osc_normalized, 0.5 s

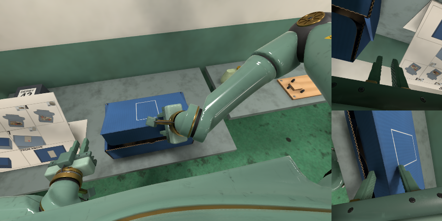R 344 -52 186, 49 31 -82, 86 0 51, 50. L 324 224 187, 90 3 -43, -6 100 -5, 20. Base. Head -12 57. Camera 92 -14 670, 53 -11 -84, -20 -98 0

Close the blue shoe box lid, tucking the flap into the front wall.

[-0.043, 0.000, -0.135, -0.005, -0.160, 0.000, 0.08, 0.000, 0.000, 0.000, 0.000, 0.000, 0.000, 0.63, 0.000, 0.000, 0.000, 0.000, 0.000]
